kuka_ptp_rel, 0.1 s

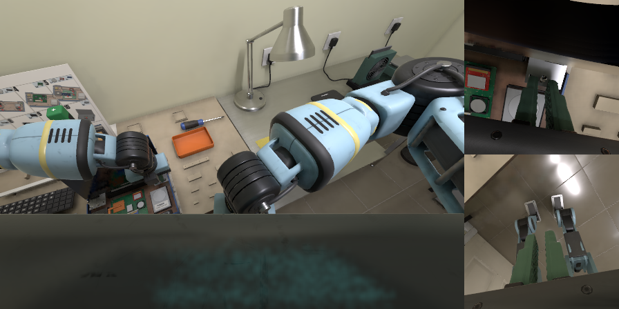R joints 100 13 -103 132 -100 81 -61, 227 -22 972, 0 0 -100, 0 -100 0, 11. L joints 94 50 -114 117 -119 68 -79, 397 249 868, 16 8 -98, 42 -91 0, 11. Torso joints 502. Base. Head 0 54. Camera 107 0 1417, 58 0 -81, 0 -100 0

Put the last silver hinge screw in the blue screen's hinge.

L: PTP_REL {A1 1.09, A2 0.85, A3 1.20, A4 1.89, A5 1.45, A6 1.71, A7 2.47}
